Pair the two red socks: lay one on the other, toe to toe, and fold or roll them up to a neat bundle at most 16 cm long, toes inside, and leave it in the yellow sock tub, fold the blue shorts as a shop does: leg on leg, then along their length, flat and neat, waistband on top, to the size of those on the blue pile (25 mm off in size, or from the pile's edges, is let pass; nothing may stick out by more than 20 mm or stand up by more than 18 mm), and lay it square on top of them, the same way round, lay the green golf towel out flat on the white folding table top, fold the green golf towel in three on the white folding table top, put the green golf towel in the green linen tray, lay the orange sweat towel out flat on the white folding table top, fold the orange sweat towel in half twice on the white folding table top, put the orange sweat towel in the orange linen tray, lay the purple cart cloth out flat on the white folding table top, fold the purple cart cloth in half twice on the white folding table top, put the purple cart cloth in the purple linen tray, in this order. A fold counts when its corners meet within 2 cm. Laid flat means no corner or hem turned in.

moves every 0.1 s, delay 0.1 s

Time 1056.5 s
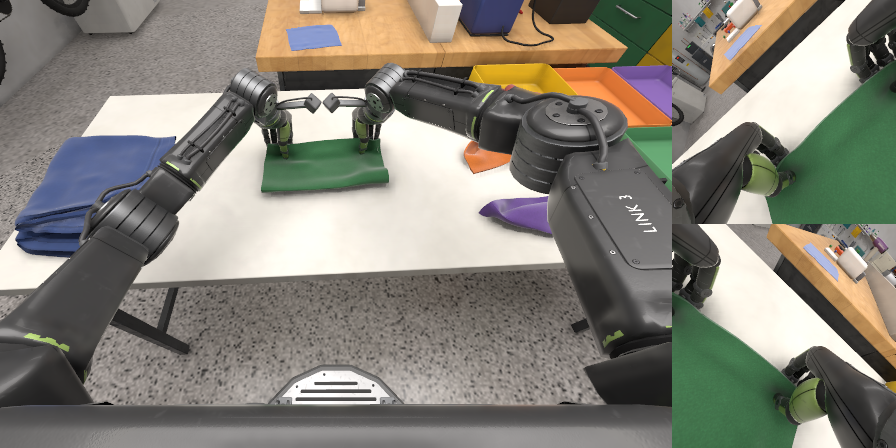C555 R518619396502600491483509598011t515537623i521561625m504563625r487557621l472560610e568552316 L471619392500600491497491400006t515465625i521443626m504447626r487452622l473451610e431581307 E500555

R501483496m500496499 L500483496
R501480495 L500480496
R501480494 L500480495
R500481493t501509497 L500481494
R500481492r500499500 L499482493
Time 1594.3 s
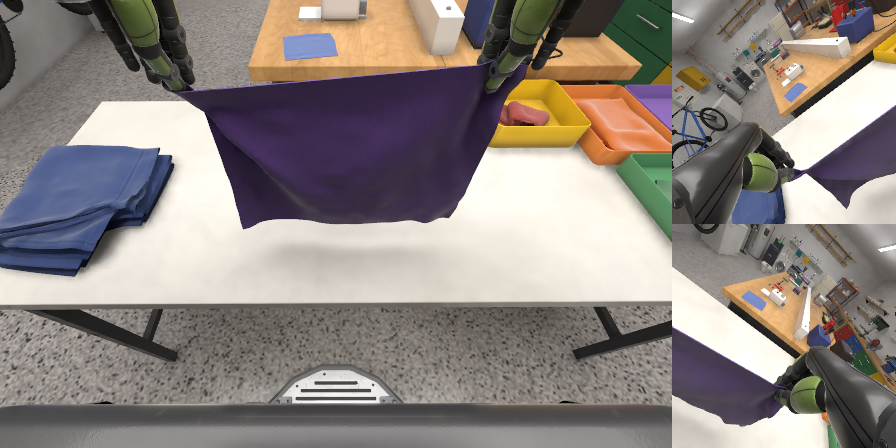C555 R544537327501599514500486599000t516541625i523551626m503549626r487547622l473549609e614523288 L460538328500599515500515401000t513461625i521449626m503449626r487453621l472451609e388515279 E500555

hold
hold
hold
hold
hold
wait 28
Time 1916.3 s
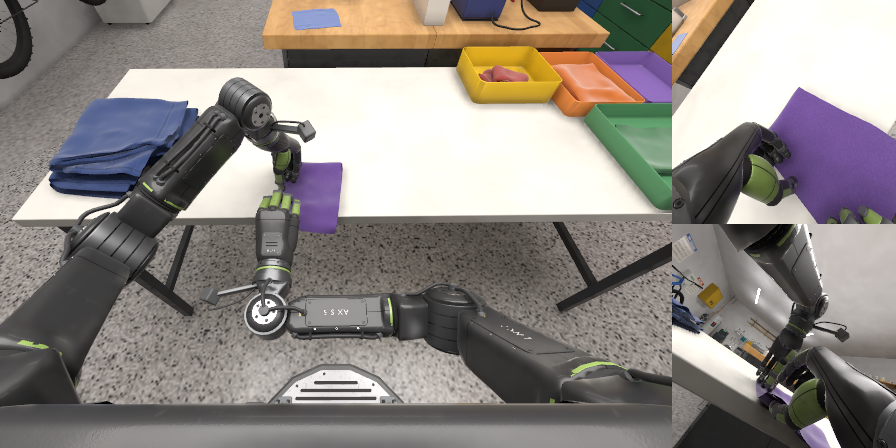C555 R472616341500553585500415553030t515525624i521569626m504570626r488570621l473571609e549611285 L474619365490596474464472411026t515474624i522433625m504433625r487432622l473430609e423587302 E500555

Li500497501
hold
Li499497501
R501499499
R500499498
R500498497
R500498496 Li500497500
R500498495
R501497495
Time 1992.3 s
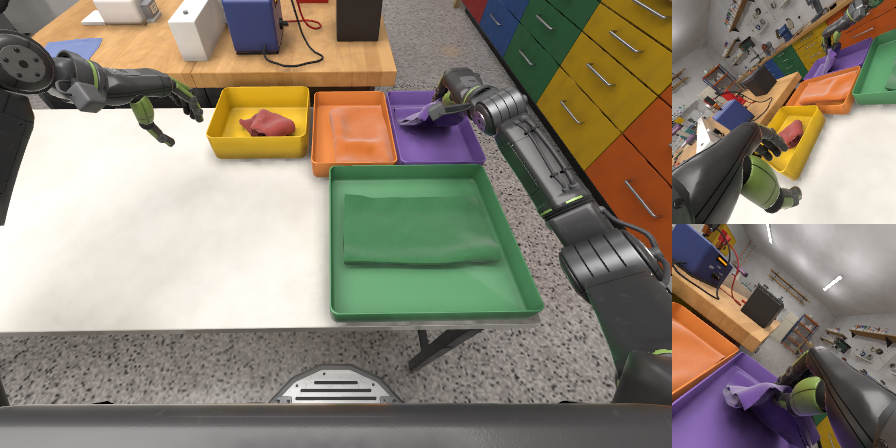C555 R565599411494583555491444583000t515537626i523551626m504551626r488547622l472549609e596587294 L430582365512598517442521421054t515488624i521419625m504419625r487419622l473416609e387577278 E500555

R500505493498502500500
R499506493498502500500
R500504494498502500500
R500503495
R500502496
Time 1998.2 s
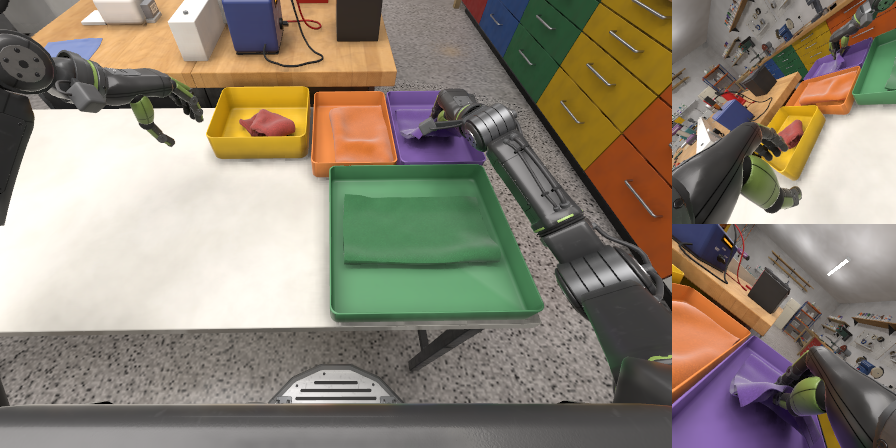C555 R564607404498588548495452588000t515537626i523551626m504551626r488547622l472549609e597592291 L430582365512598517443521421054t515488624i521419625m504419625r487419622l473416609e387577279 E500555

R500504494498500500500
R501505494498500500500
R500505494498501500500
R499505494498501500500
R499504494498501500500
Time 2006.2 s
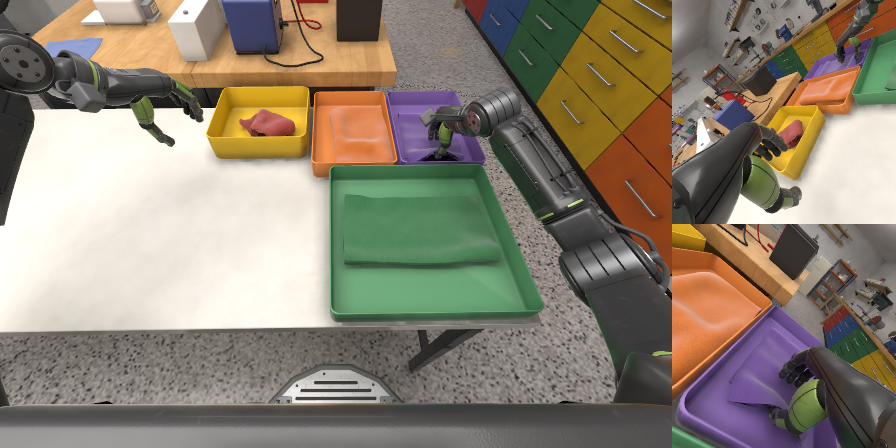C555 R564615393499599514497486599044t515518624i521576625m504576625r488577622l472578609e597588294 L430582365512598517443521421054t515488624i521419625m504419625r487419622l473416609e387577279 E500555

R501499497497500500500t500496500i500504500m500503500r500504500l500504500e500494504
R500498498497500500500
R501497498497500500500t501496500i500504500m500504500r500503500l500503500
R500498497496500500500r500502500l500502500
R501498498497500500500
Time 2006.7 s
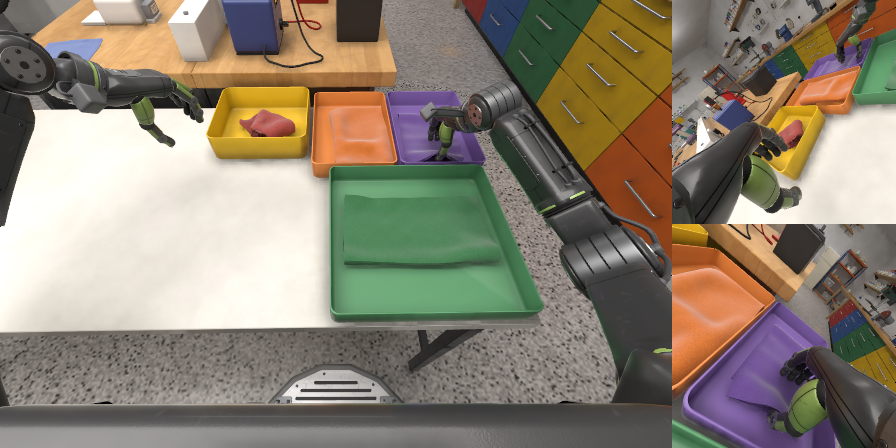C555 R564615391499600508497492600053t515513624i521581625m504581625r488581622l472583609e596586295 L430582365512598517442521421054t515488624i521419625m504419625r487419622l473416609e387577278 E500555

hold
R501499498499500500500
hold
R500499499
hold
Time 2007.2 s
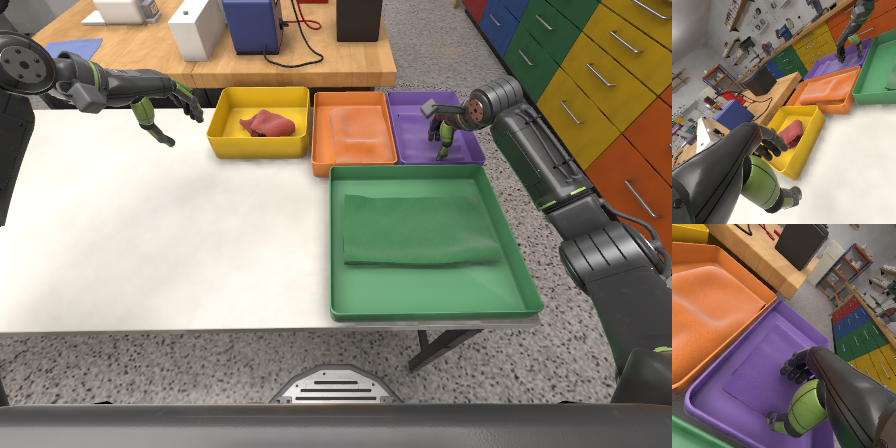C555 R564614391499600505497495600056t515512624i521582625m504582625r488582622l472584609e596585296 L430582365512598517443521421054t515488624i521419625m504419625r487419622l473416609e387577278 E500555

R500498500
R501493500
R501487500501500499500
R501482501501499499500
R501479501
R505480501500498500500
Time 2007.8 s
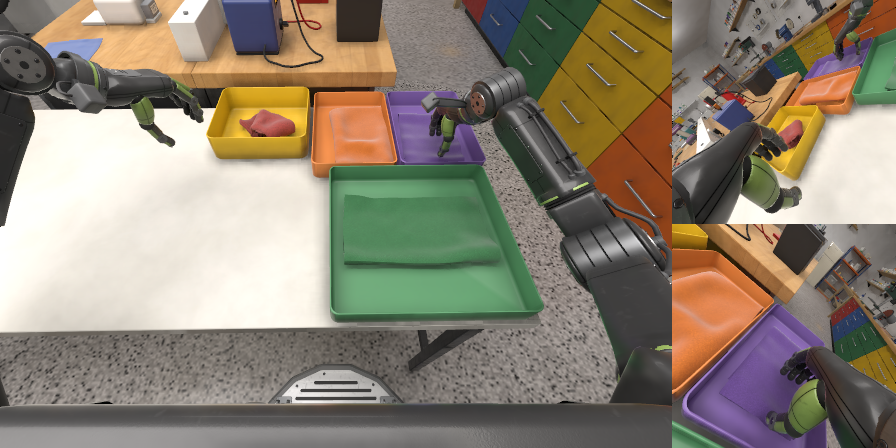C555 R565610392500600506496494600056t515512624i521582625m504582625r488582622l472584609e596583297 L430582365512598517443521421054t515488624i521419625m504419625r487419622l473416609e387577278 E500555

R509482502500497500500
R518484502500496500500
R525486502500495500500
R528491502500495500500
R527495501500495501500
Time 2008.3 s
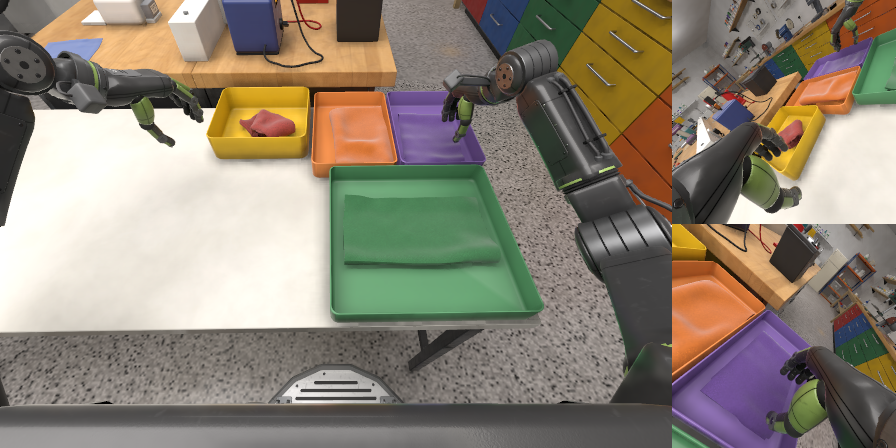C555 R572601393500600505490495599056t515512624i521582625m504582625r488582622l472584609e599578298 L430582365512598517443521421054t515488624i521419625m504419625r487419622l473416609e387577278 E500555

R526497501500496501500
R525498501501497500500
R524499501501497500500
R525499500500497500500
R526499500500497500500
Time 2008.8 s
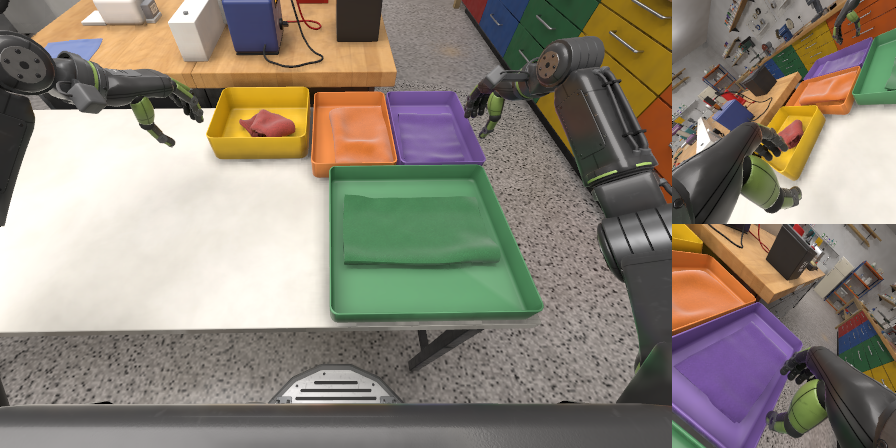C555 R586600394499600506483494598056t515512624i521582625m504582625r488582622l472584609e603575297 L430582365512598517443521421054t515488624i521419625m504419625r487419622l473416609e386577278 E500555

R525499500500497500500
R522499499500497500500
R519498499
R515498499500499499500
R510499499
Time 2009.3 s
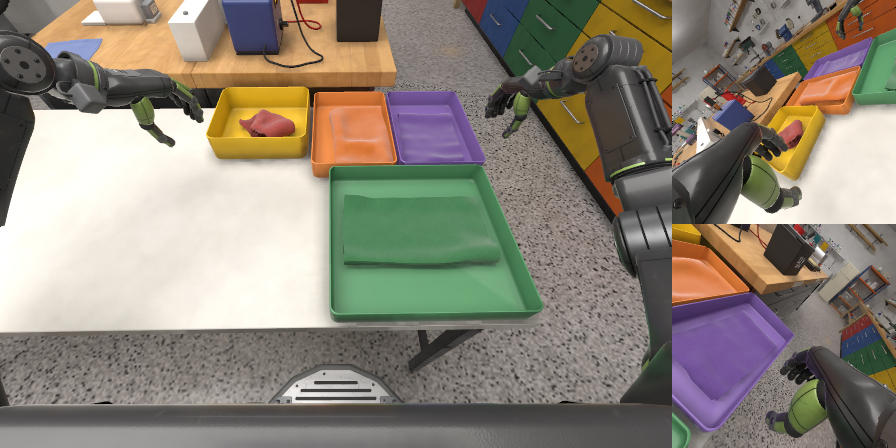C555 R598600395499600505478495597056t515512624i521582625m504582625r488582622l472584609e605572296 L430582365512598517442521421054t515488624i521419625m504419625r487419622l473416609e386577278 E500555

hold
hold
R500498499
hold
R499498499t500501500i500499500m500499500
R495498499
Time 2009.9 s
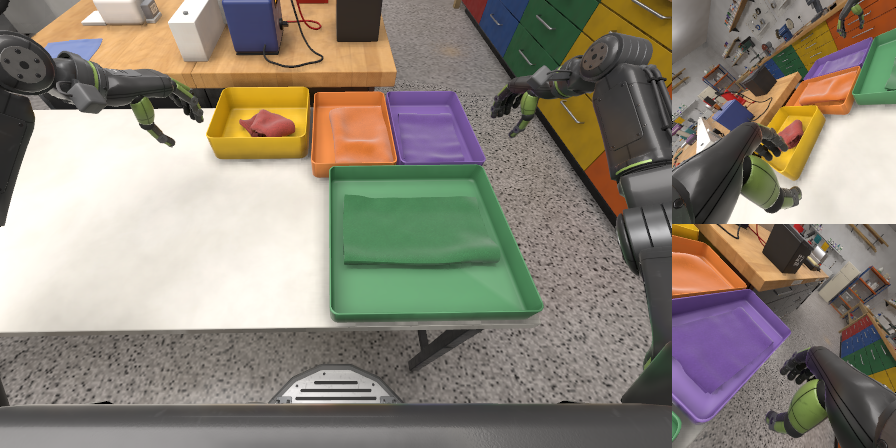C555 R601600395499600505477495597056t515512624i521582625m504582625r488582622l472584609e605571297 L430582365512598517442521421054t515488624i521419625m504419625r487419622l473416609e386577278 E500555

R490499499500501500500t500502500r500499500l500499500
R484499500500502500500i500499500m500499500
R479498500500503501500r500498500l500498500
R476499500499504501500t500505500i500497500m500498500
R474499500499504500500t499500500i500499500m501500500r500498500l500498500
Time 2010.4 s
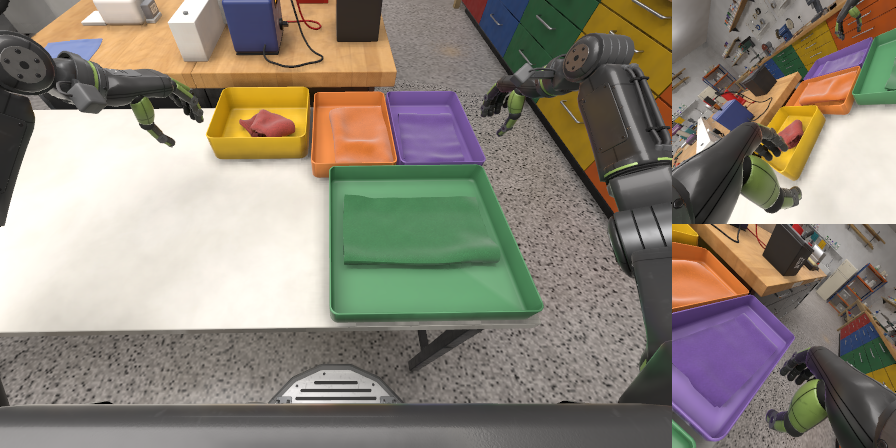C555 R593600395499600505481495598052t515513624i521581625m504581625r488581622l472583609e604573297 L430582365512598517442521421054t515488624i521419625m504419625r487419622l473416609e386577278 E500555

R474498500500503500500t500505500i500497500m500498500
R475498500500503500500t500499500i500500501m500499500r500498500l500498500e493500505
R474499501499504500500t500504500i500498500m500498500e491499507
R474499502499504500500t500499500i500499500m500499500
R473501501499503500500t500504500i500497500m500499500r500499500
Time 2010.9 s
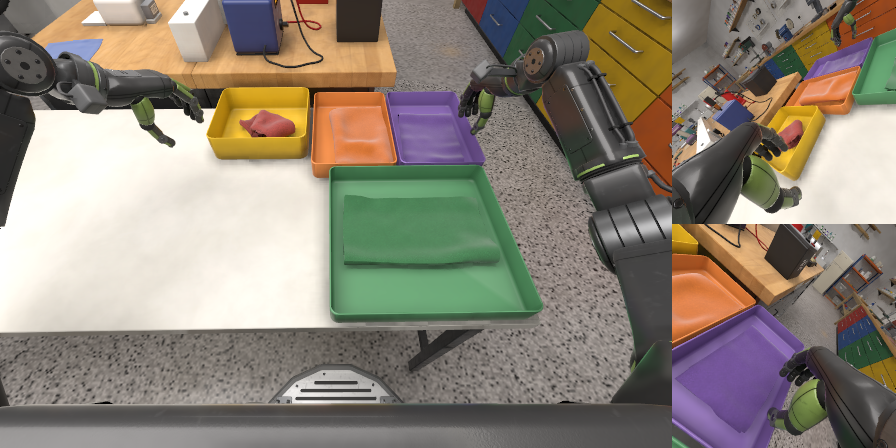C555 R579600396499600504488496599047t515517624i521578626m504579625r488578622l472580609e600574299 L430582365512598517442521421054t515488624i521419625m504419625r487419622l473416609e386577278 E500555

R473502502499503500500t500499500i500499500r500499500l500499500
R473504502499504500500t500505500i500497500m500498500
R474505501499504500500t500499500i500500499r500499500
R475506501499503500500
R477507501499502500500i500501500
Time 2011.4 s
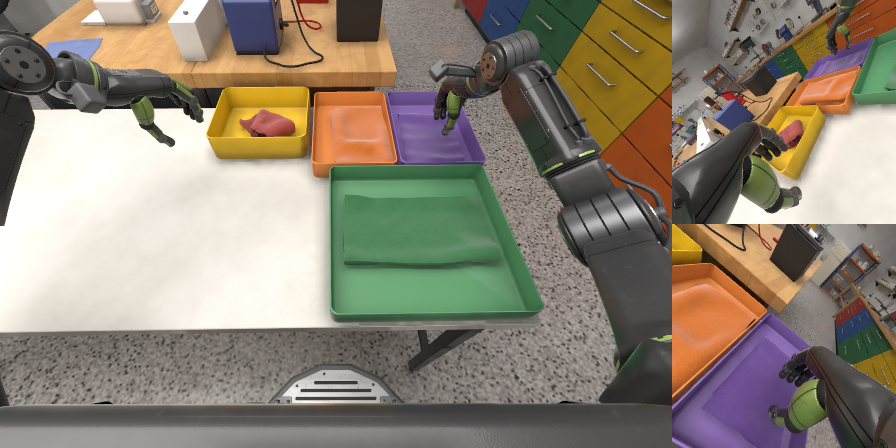C555 R564602397500600502494498600042t515519624i521575625m504577625r488577622l472579609e592576303 L430582365512598517443521421054t515488624i521419625m504419625r487419622l473416609e387577278 E500555

R480509501499502500500
R483512501499502500500
R485518500499502500500
R488521500
R493521500
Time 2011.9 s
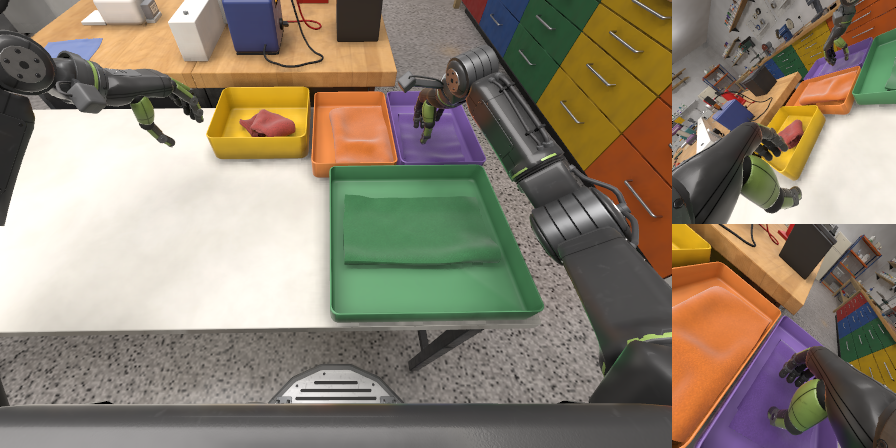C555 R554610398500600499498501600044t515517624i521576625m504577625r488577622l472579609e585578306 L430582365512598517443521421054t515488624i521419625m504419625r487419622l473416609e387577278 E500555

R498517499
R500512498
R500508499
hold
R501501499
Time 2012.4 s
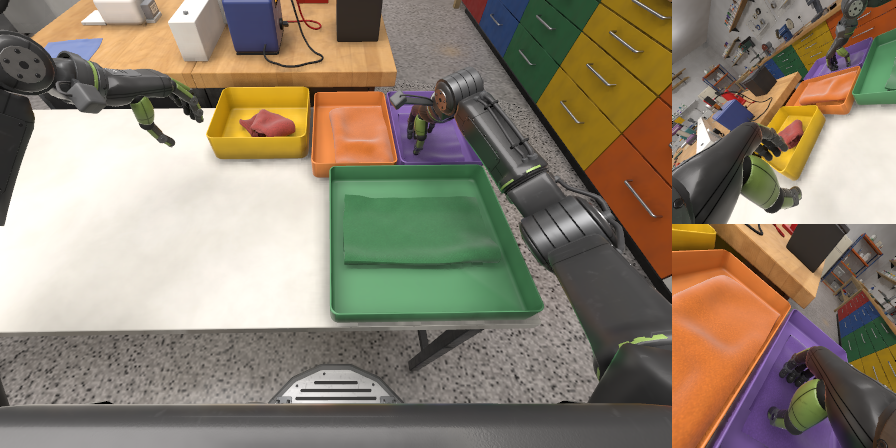C555 R552617398500600499498501600044t515517624i521576625m504576625r488577622l472579609e583582305 L430582365512598517443521421054t515488624i521419625m504419625r487419622l473416609e387577278 E500555

hold
hold
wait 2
R500501499
hold
R501502499
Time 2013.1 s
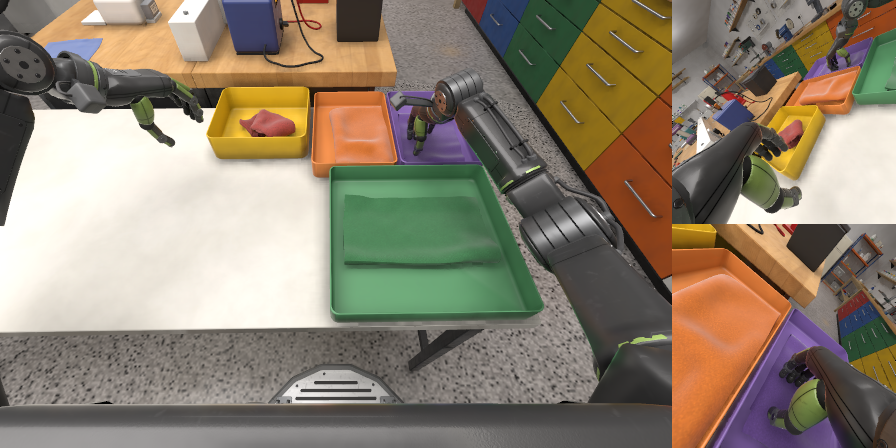C555 R553618398500600499498501600044t515517624i521576625m504576625r488577622l472579609e583582304 L430582365512598517443521421054t515488624i521419625m504419625r487419622l473416609e387577278 E500555

R501501499
R501502499
hold
R501502498
hold
R501502499
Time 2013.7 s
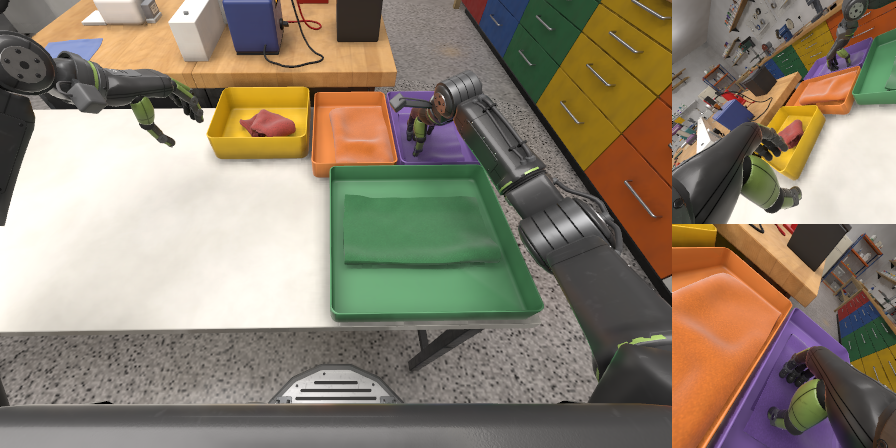C555 R553619398500600500498500600044t515517624i521576625m504576625r488577622l472579609e583582305 L430582366512598517443521421054t515488624i521419625m504419625r487419622l473416609e387577279 E500555

hold
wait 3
R501502499498500500500
Rt500500501
hold
hold
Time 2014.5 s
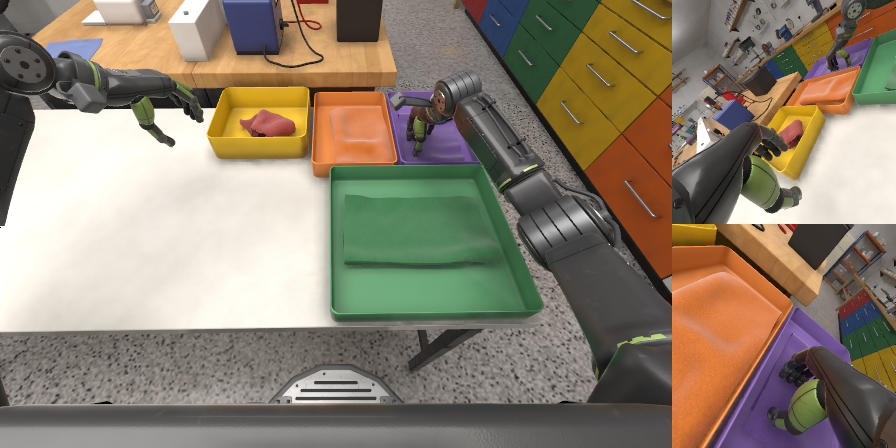C555 R553619399500600498498502600044t515517624i521576625m504576625r488577622l472579609e582582305 L430582366512598517443521421054t515488624i521419625m504419625r487419622l473416609e387577279 E500555

hold
hold
hold
Rt500500499i501501500
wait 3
R501502499t500501500r500496500l500496500
R501502500t500506500i500497500m500499500r500494500l500494500
Rt501511499i499495500m500497500
R501502501t501515497i499493499m500496499l500497500
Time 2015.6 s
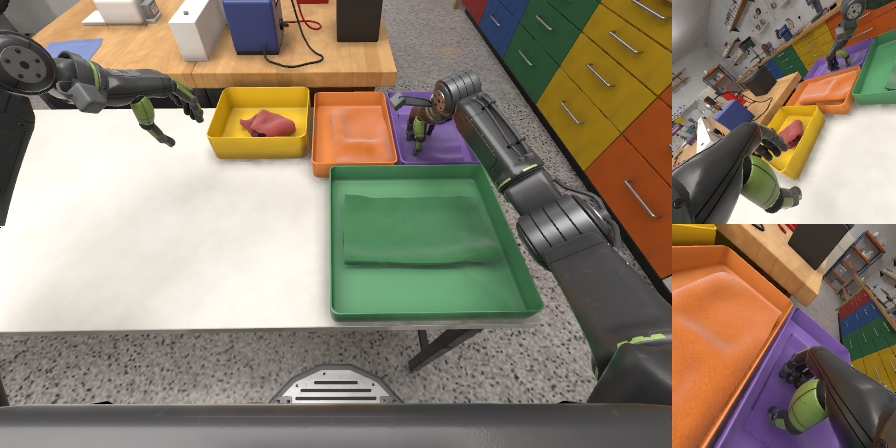C555 R553619399500600498498502600041t515519624i521575625m504575625r488573622l472575609e582582305 L430582366512598517443521421054t515488624i521419625m504419625r487419622l473416609e387577279 E500555

R501502501t501513498i500493499m500496500r500497500l500497500
R501501500t500510498i500493499m500495500r500496500l500496500
R501501500t500506499i500494499m500496500
R501501500t500505499i500495499m500496499r500496500l501496500
Rt500502500i500497500m500497500r500496500l501496500
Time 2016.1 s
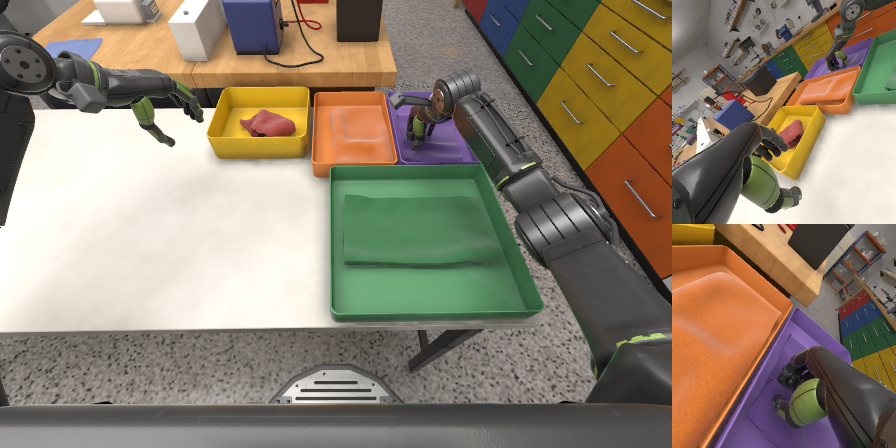C555 R553619400500600498498502600018t516534622i521566624m504569624r488568622l472570609e581581306 L430582365512598517443521421054t515488624i521419625m504419625r487419622l473416609e387577278 E500555

Rt500498501i500499500
Rt499495502i500501501l500497500
Rr500498500
Rt499496502r500498500l500498500
Rt500498501i500500501m500499501r500498500l500498500
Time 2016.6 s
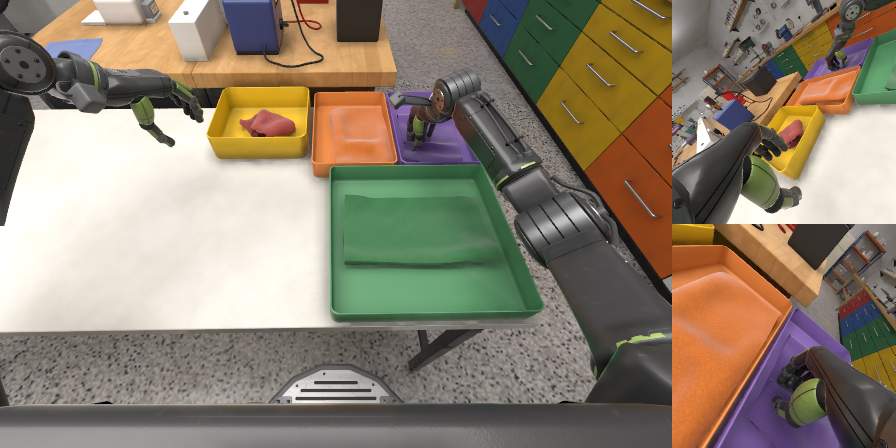C555 R553619400500600498498502600019t515532623i521565624m504567624r488563622l473565609e581581306 L430582365512598517443521421054t515488624i521419625m504419625r487419622l473416609e387577278 E500555

hold
Rr500498500l500498500
R501502498501500500500m500498500r500498500l500498500
R501502498503500500500
hold
Rr500499500
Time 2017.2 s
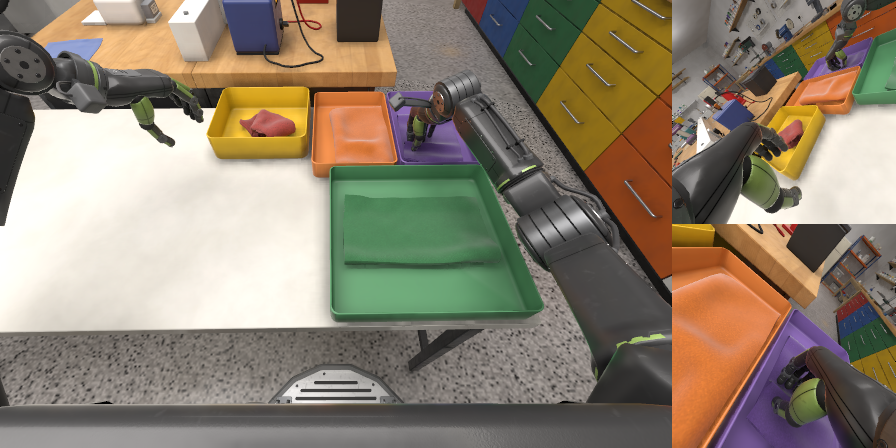C555 R553619400500600501498499600018t515531624i521564625m504565625r488560622l472562609e582582305 L430582365512598517443521421054t515488624i521419625m504419625r487419622l473416609e387577279 E500555

hold
Rt500498500
Rl500499500
hold
Rt500498501
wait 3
R501502499l500501500
R501502502t500496500i500502500m500502500r500504500l500504500
R501502504t500492500i500507500m500506500r500510500l500510500
R501502504t500491500i500509500m500509500l500510500
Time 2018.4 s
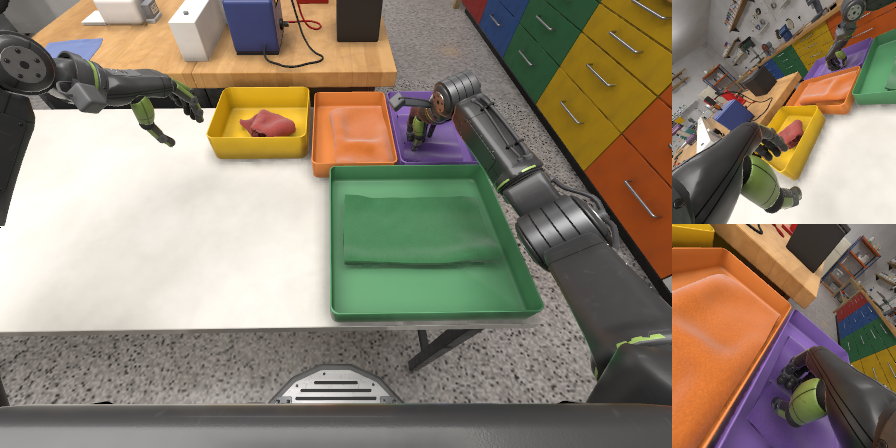C555 R552619401500600501498499600020t515530624i521564625m504565625r488560622l472562609e582582306 L430582366512598517443521421054t515488624i521419625m504419625r487419622l473416609e387577279 E500555

R501502503t500491501i500509501m500509501r500510500l500511500
R501502502t500491501i500508501m500508501r500508500l500508500
R501501501t500490500i500509500m500508500r500508500l500507500
R501502501t500490500m500507500
R502502502t500489500i501508499m500508500r500504500l500504500
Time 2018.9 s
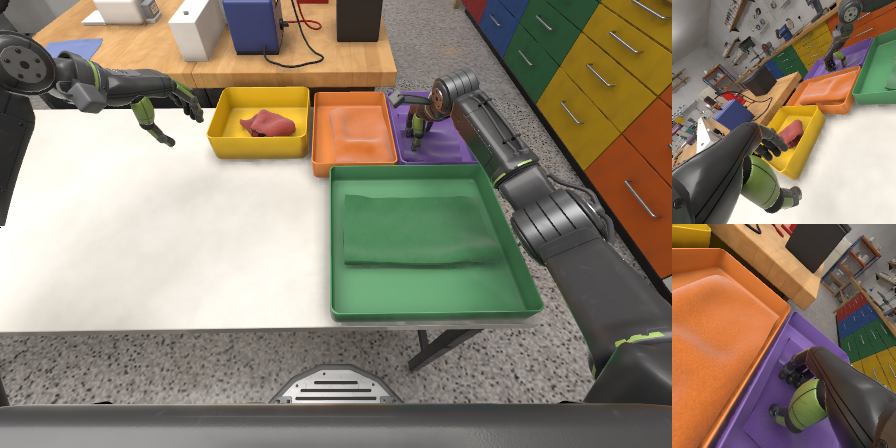C555 R552619403500600501498499600043t515519624i521577625m504576625r488576622l472578609e579580307 L430582366512598517443521421054t515488624i521419625m504419625r487419622l473416609e387577279 E500555

Ri501506500
R501501501t500492500
Ri500503500m500503500
Rt500504500i500498500m500500501r500498500l500497500
Rt501512500i499494500m500497500
